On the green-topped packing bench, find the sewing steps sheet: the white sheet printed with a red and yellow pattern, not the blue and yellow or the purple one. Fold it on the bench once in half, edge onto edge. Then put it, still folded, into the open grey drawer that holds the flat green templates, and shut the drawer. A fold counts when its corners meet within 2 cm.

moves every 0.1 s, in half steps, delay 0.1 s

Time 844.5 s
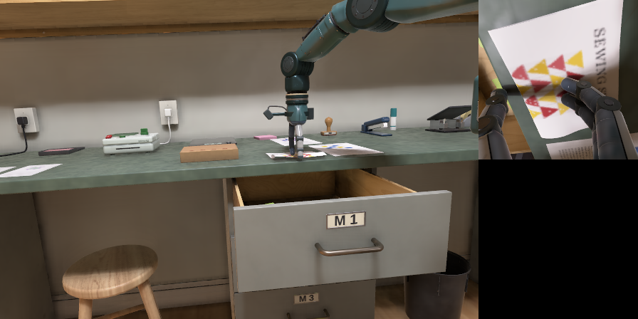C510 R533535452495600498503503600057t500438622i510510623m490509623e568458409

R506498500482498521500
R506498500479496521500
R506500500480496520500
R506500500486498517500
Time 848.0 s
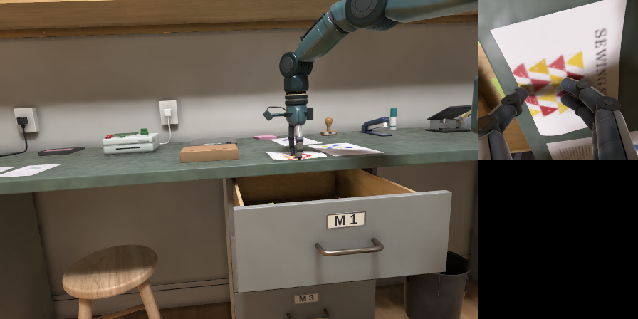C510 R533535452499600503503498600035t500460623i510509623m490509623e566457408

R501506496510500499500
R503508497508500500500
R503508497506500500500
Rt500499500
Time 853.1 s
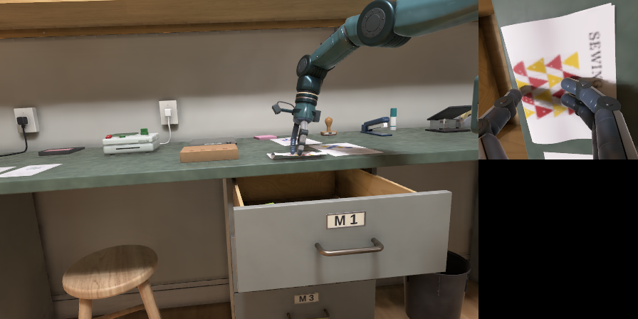C510 R534534453476595480499520598040t500455620i510510623m490509623e575465415

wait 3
Rt500496501
Rt500502504
Rt500505504
Rt500503504
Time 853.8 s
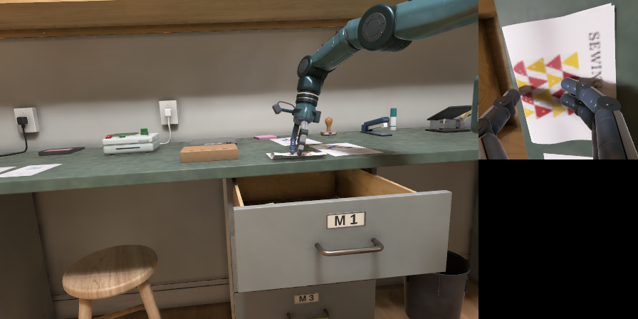C510 R534534453475595479499521598041t500454622i510510623m490508623e576467416

Rt500498502
Rt500494501
Rt500493500
Rt500492500
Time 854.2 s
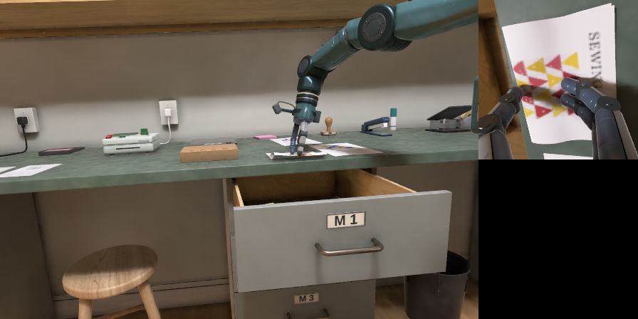C510 R534534453475595479499521598041t500453625i510510623m490508623e576467416

Rt500493499
Rt500492499
Rt500492498
Rt500493498
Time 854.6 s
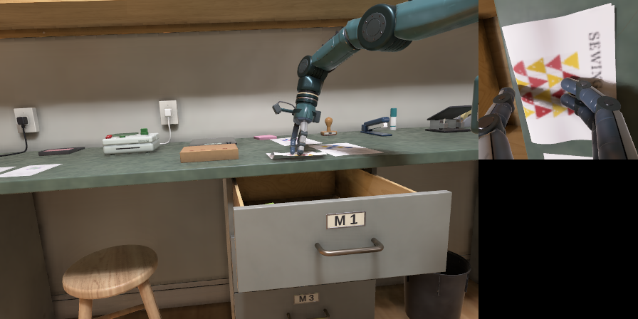C510 R534534453475595479499521598050t500444624i510510623m490508623e576467416

Rt500493498
R503498497499508499500t500494498
R503496497497516500500
R501496499497526500500
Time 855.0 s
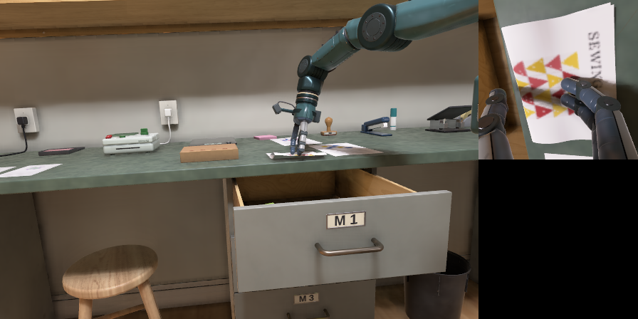C510 R534534453475595479501522598060t500435622i510510623m490509623e576467416

R503500500497532497500
R501500501496534496500
R500500500494534497500
R501500501494536497500
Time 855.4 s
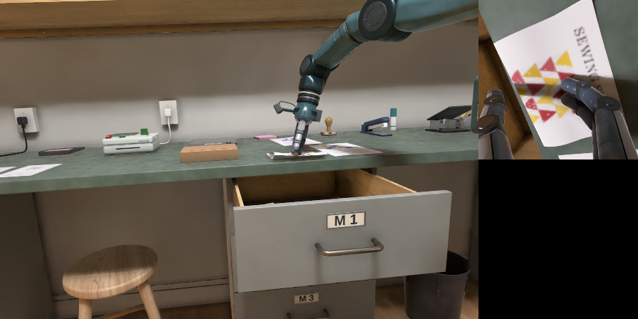C510 R534533453472594482523525594061t500434621i510510623m490509623e576462415

R501500501496534496500
R501500499497526497500
R501500499499520499500
hold
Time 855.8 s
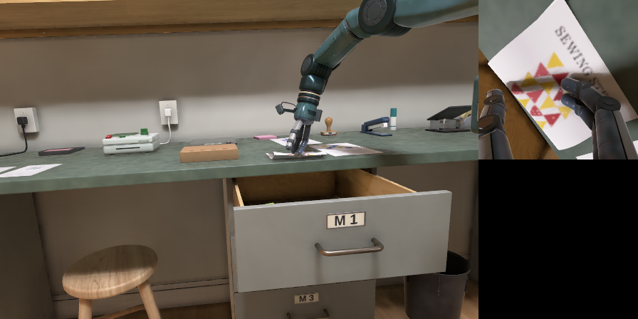C510 R533533454471595486546527585061t500434621i510510623m490509623e575459414

R501502499500502500500
hold
hold
R503500497
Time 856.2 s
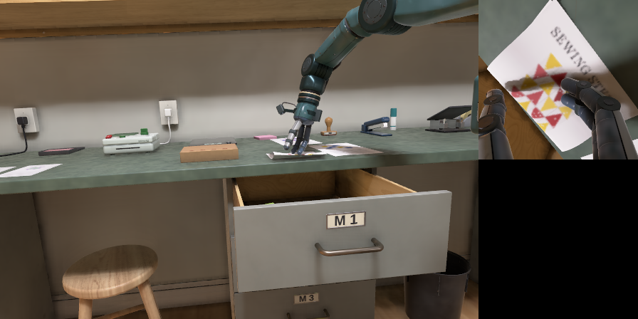C510 R533533454470595487550527582061t500434621i510510623m490509623e575459414

hold
R503500497503502494500
R500502497507502490500
R499502496511502483500
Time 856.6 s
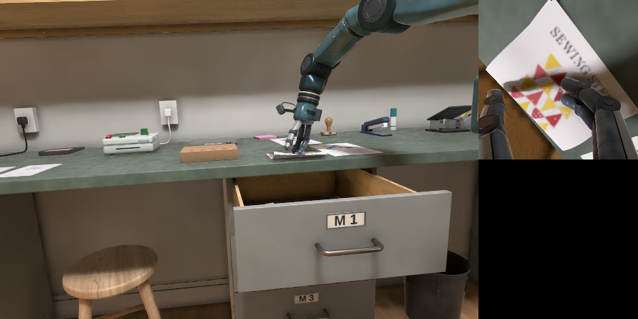C510 R533533454473596488551524582061t500434621i510510623m490509623e575459414

R499504496513504479500
R499504496514506477500
R499504496516504479500
R499502496513502482500
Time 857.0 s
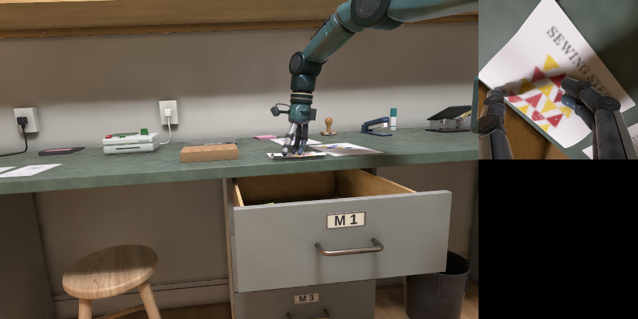C510 R533534454488599498556508582061t500434621i510510623m490509623e570457410

R501502496509502486500
hold
hold
hold
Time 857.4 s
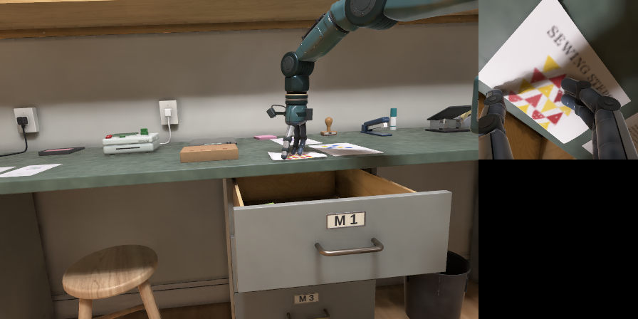C510 R533535454496600504557499582061t500434621i510510623m490509623e566457408

hold
R501502499504500499500
R500502497507502496500
R501504496507502493500
R501504496509500492500
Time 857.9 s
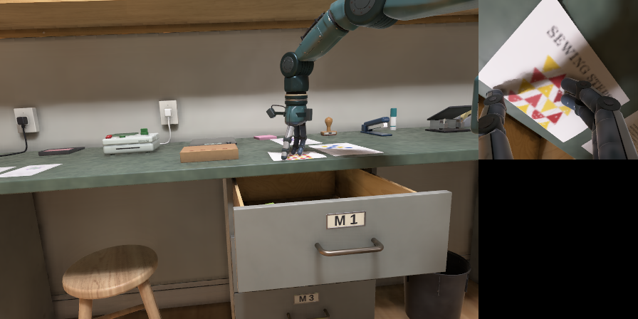C510 R532535454498600506558496581061t500434621i510510623m490509623e565457407

R501506496507500493500
R501508496506500494500
Rt500499500
Rt500500501
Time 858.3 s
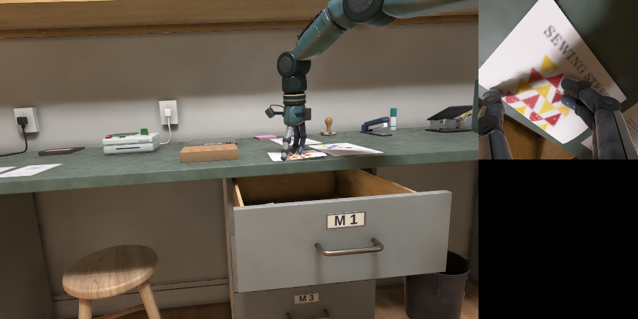C510 R533534454502599511558490581064t500431620i510510623m490509623e564456406

Rt500504502
Rt500507504
R501508496504500496500
R501510496506500494500
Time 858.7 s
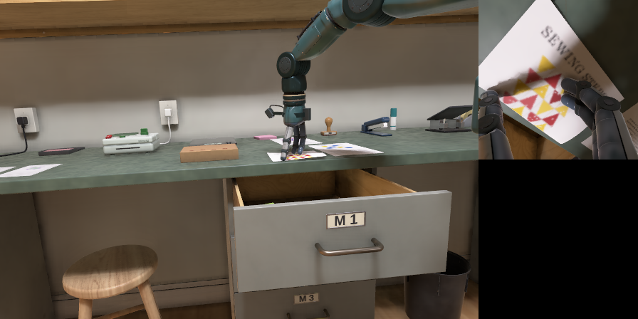C510 R533534454502599510558490581066t500429619i510510623m490509623e564456406

R501512496507500493500t500506503
R500514497509500492500
R500516497509500492500t500507503
R501518496t500507503
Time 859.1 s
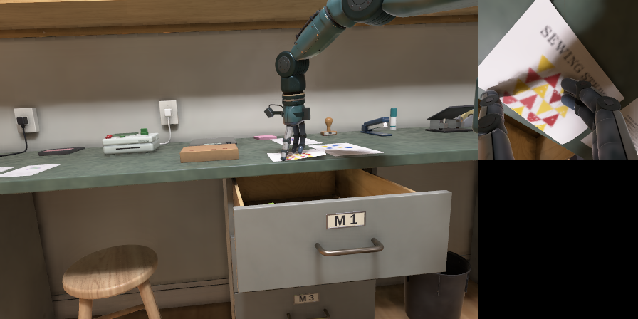C510 R533534454504599513558487580066t500429619i510510623m490509623e563456405

hold
Rt500506503
Rt500505503
Rt500504503
R503516500501498499500t500509505
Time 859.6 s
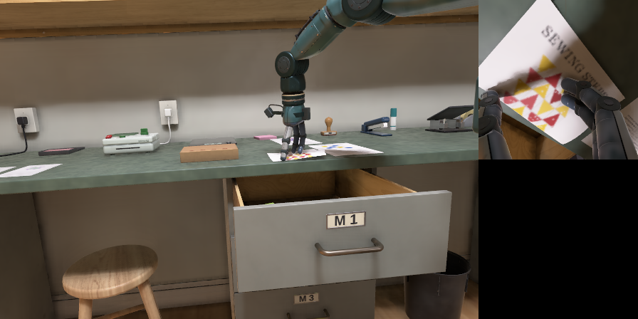C510 R533534453504599513558487580066t500430619i510510623m490509623e563456405

R503514500496498504500t500513507
R504510499489498508500
R507504501483498514500t500505503
R507500504483496520500t500501500
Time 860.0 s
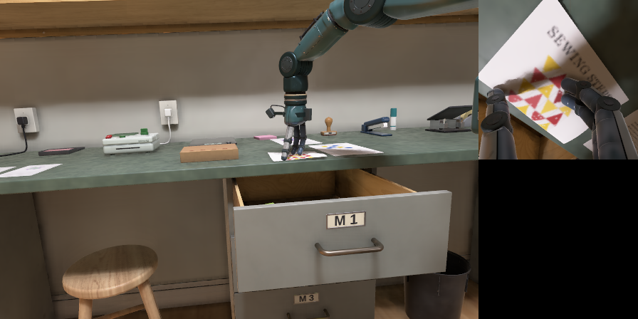C510 R533535453495600503558501582057t500438624i510510623m490509623e566458408

R507498501486496523500
R506498500486496525500t500498498
R506498500486496525500t500498499
R506500500489496523500t500498499
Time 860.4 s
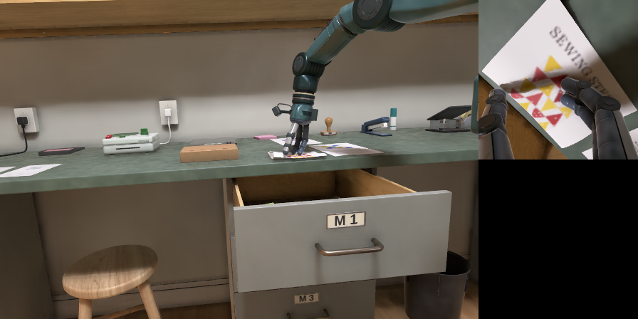C510 R533534454478597491553520582060t500435622i510510623m490509623e573458413

R501502499503502494500
hold
hold
R503500497
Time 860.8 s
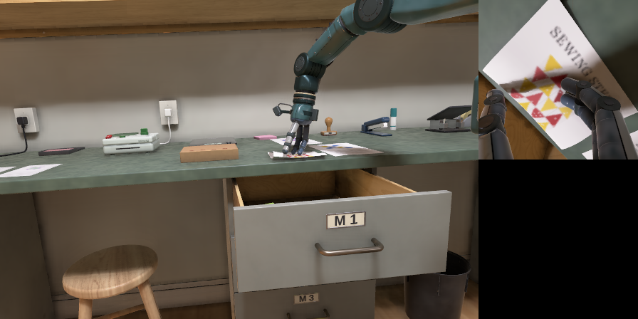C510 R533534454480598492554518582061t500434621i510510623m490508623e572458412

hold
R503500497500498503500
R503500497499498507500
R504500499494498511500
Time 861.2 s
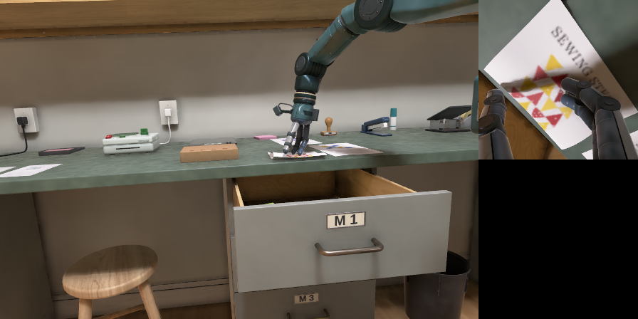C510 R533534454478597491553519582061t500434621i510510623m490509623e573458413

R504498499493496513500
R504498499494496511500
hold
R503500497500500503500
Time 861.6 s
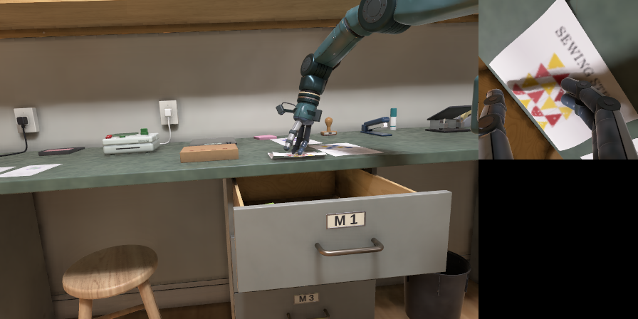C510 R533534454471595487550526583061t500434621i510510623m490509623e575459414

hold
hold
hold
R501502499501496499500
R503502497501490499500
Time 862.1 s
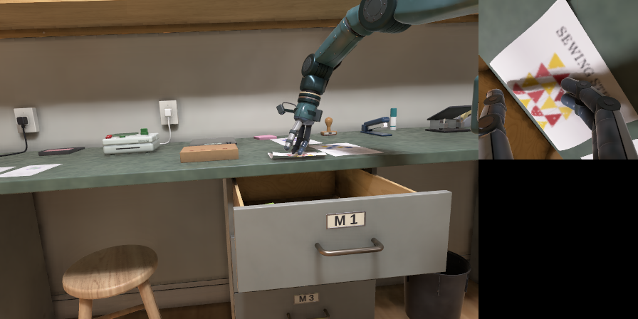C510 R533533454470595487550527583061t500434621i510510623m490509623e576458414

R503500494501484499500
R503498494504482499500
R503500494504484499500
R501500496501490499500
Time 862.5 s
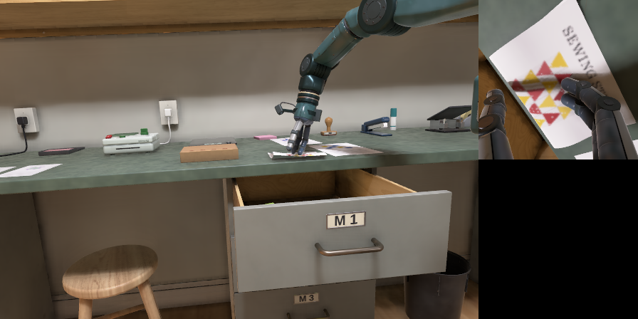C510 R533533454473595486541524588061t500434621i510510623m490509623e575459414

R501500499501494499500
R503500497
hold
hold
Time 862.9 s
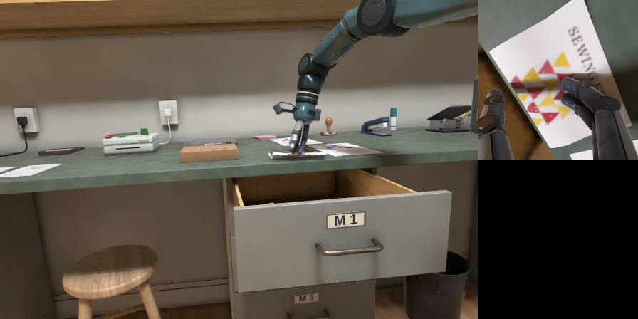C510 R533533453475596486536523590061t500434621i510510623m490509623e575460414

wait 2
Rt500508501
hold
Rt500510501
Rt500506500
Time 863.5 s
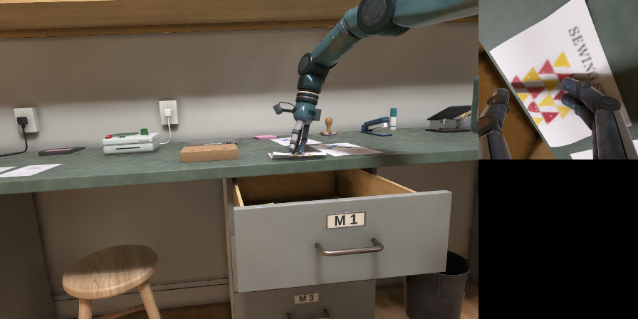C510 R533533453475596486536523590054t500441622i510510623m490509623e575460414

hold
hold
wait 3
R501502499504502496500
R500502497507502490500
